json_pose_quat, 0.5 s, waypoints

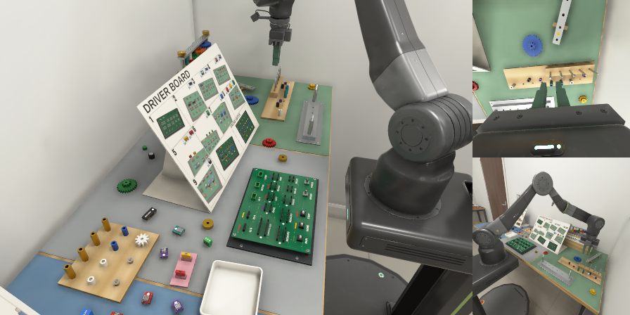R 447 -513 948, 0 0 -100, 0 -100 0, 18. Camera 305 602 1372, 20 -76 -62, -97 -26 1
{"arm": {"position": [0.447, -0.513, 0.948], "rotation": [0.001, -1.000, 0.001, 0.000], "gripper": 0.018}}

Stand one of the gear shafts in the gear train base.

{"arm": {"position": [0.441, -0.509, 0.865], "rotation": [0.001, -1.000, 0.000, 0.000]}}
